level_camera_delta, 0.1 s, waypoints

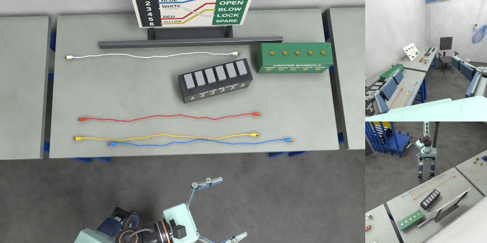R 133 856 -49, 93 16 33, 36 -23 -91, 138. Base. Camera 1352, 0 98 20, 100 0 0

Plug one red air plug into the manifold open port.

R500500500500500500500 B556454574
